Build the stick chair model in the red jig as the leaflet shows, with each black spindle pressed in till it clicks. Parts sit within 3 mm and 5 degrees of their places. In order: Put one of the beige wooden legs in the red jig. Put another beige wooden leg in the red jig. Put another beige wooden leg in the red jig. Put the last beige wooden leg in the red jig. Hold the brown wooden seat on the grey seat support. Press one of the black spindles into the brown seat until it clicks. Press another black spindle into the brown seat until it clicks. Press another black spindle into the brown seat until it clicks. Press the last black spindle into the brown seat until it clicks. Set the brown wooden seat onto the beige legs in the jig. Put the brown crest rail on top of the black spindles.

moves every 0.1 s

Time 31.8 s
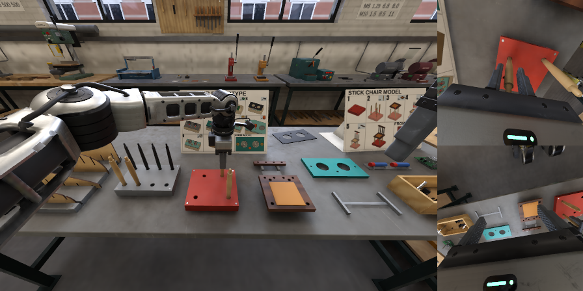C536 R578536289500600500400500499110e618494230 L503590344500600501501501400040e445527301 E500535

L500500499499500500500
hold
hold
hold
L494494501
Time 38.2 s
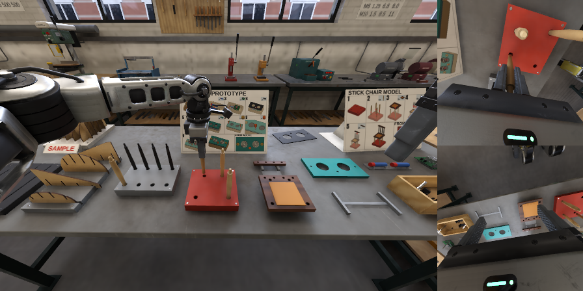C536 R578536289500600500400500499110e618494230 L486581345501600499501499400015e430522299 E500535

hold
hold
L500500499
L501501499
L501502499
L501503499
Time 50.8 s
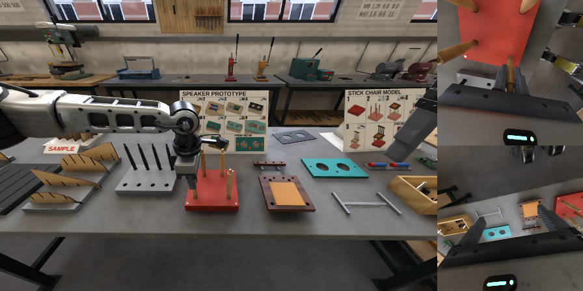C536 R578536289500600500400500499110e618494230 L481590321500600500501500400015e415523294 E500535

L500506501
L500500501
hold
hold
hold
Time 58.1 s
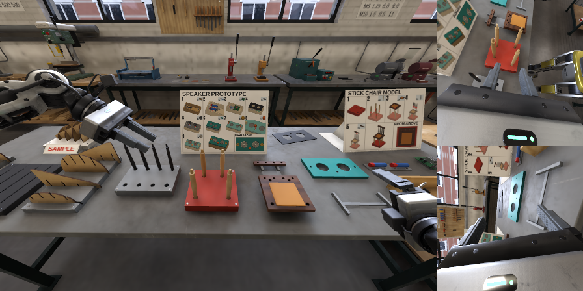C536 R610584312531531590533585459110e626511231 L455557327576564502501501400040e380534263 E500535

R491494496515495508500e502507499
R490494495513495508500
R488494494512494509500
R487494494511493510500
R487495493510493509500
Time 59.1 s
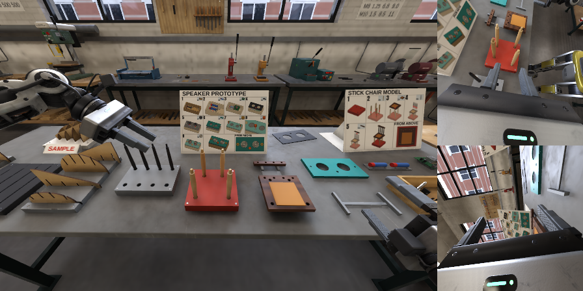C536 R597579304504503600506600496110e628516230 L455557327576564502501501400040e380534263 E500535

R492498494503496505500
R494499495503496504500
R496499497502497503500
R498499499501499502500
hold
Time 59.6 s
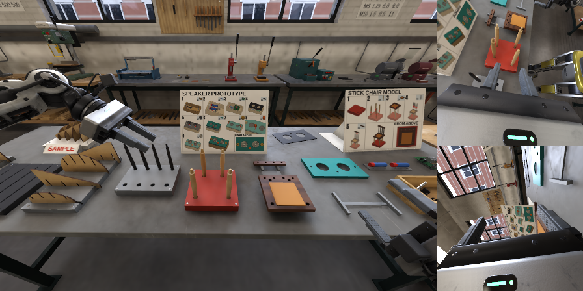C536 R595578302499500600500600500110e628516230 L455557327576564502501501400040e380534263 E500535

hold
R499501500500500500490
R496503499
R493507498500500500482
R488511497
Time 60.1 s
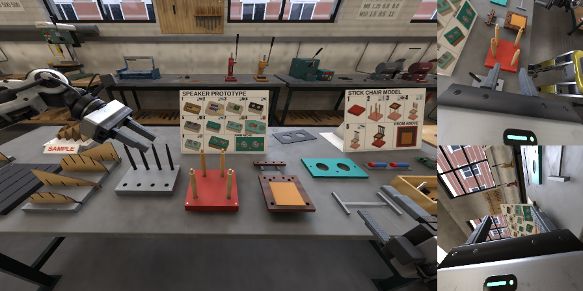C536 R592580302499500600500600500084e629519230 L455557327576564502501501400040e380534263 E500535

R483514497500500500479
R479517497
R478519496500500500475
R477520495
R475519495500500500496
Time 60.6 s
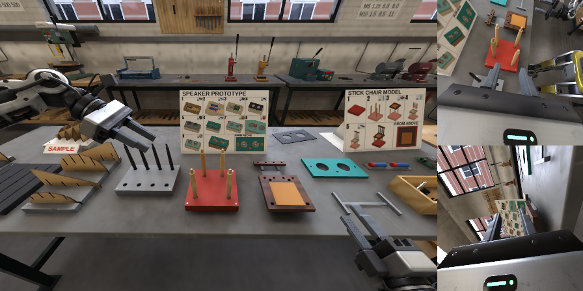C536 R581590300500499600500600501035e631538231 L455557327576564502501501400040e380534263 E500535

R472518496
R470518497
R469517498
R469515500
R470513503
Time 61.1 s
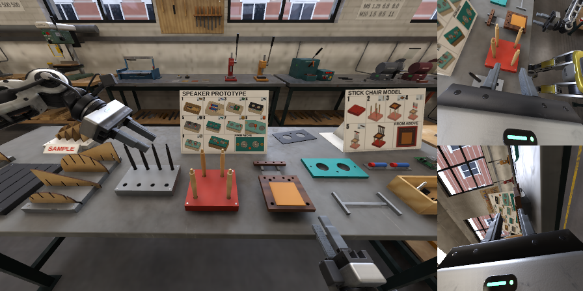C536 R564599299500499600500600501035e626561230 L455557327576564502501501400040e380534263 E500535

R473512505e486533505
R477510508
R482507511
R488504513
R494502513
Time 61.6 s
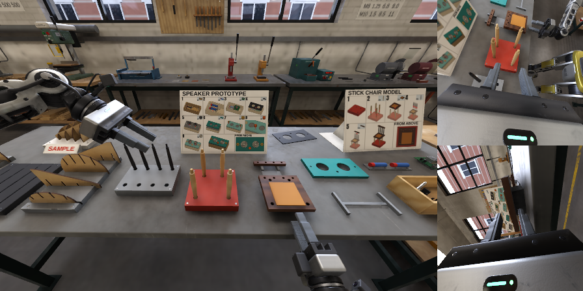C536 R554603304500499600500600501035e620576232 L455557327576564502501501400040e380534263 E500535

R498501508
hold
hold
hold
R501501502
R501501504
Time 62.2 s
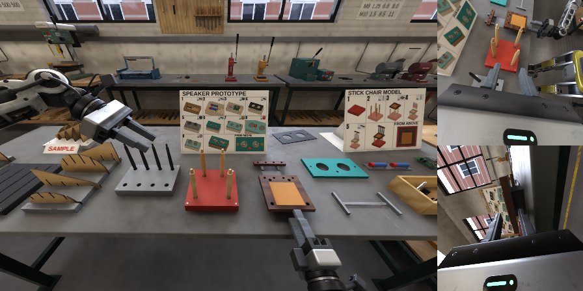C536 R554603306500500600500600500035e619576233 L455557327576564502501501400040e380534263 E500535

R501501505
R500500506
R500500506
R500500506
R501500505
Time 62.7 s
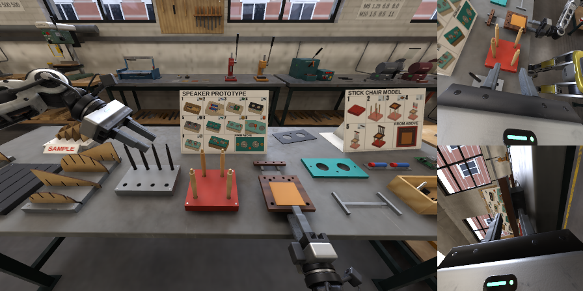C536 R554604309500499600500600501035e619577234 L455557327576564502501501400040e380534263 E500535

R501500505
R501500506499501499500
R500500507
R500500506500500500500
R500500506
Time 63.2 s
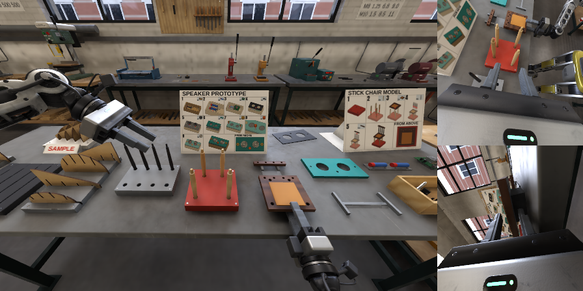C536 R555604312500500600500600500035e618577235 L455557327576564502501501400040e380534263 E500535

R500500506
R500500505
R500500505
R500500505
R500500505
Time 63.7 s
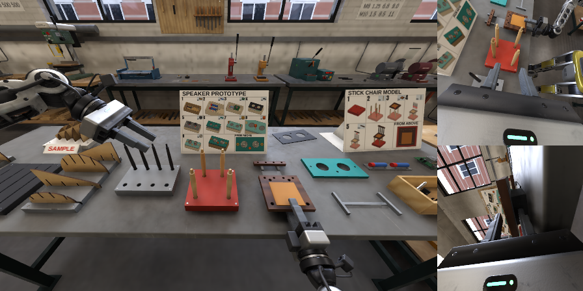C536 R555604315500500600500600500035e618578236 L455557327576564502501501400040e380534263 E500535

R500500505
hold
hold
hold
R500500500500500500466
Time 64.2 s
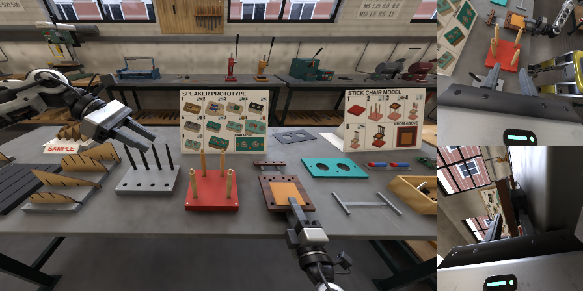C536 R555604316500500600500600500034e618578237 L455557327576564502501501400040e380534263 E500535

hold
hold
hold
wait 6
R500496500
R500491500
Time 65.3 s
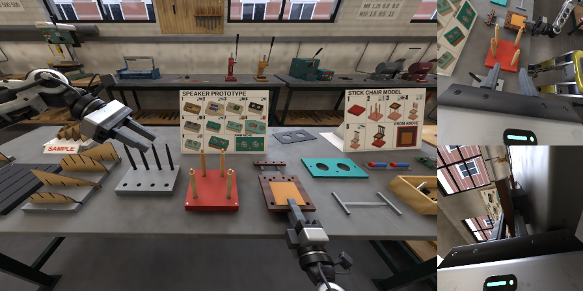C536 R555603316500501600500600499018e618578237 L455557327576564502501501400040e380534263 E500535

R500487500
R500485500
R500483501
R499482501
R499481501
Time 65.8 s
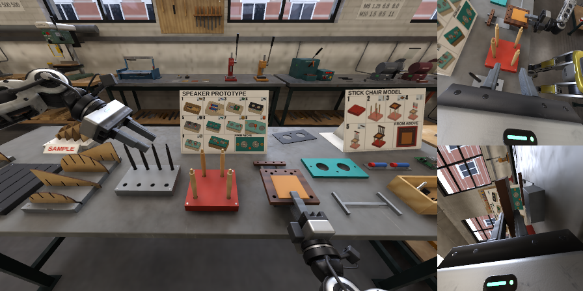C536 R554594316500501600500600499018e620575237 L455557327576564502501501400040e380534263 E500535

R500479502
R500478503
R499477504
R497477507
R495477509e499498511
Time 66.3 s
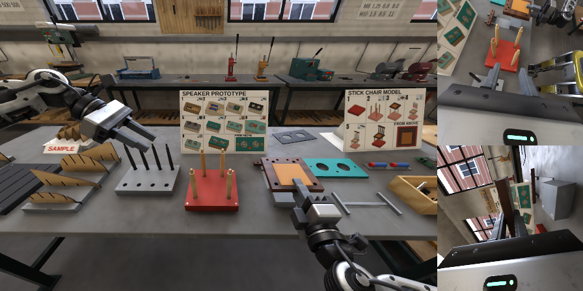C536 R554582319500501600500600499018e621572239 L455557327576564502501501400040e380534263 E500535

R494476512
R493475514501500500500
R491476515
R488478514
R481482510
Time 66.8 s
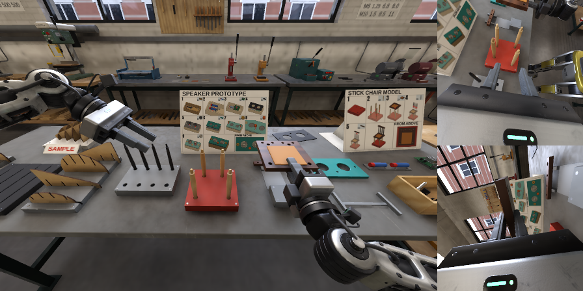C536 R548570326500500600500600500018e618574248 L455557327576564502501501400040e380534263 E500535

R474484506
R470488504
R468492503e468522526
R468494501e467519525
R468494500e466517522
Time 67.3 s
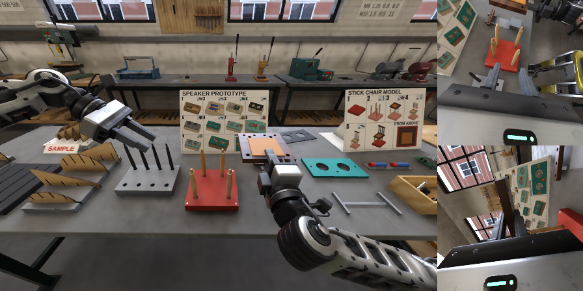C536 R532565328500500600500600500018e601586261 L455557327576564502502501400040e380534263 E500535

R470495500
R471497499
R472499498
R472499498
R472499498
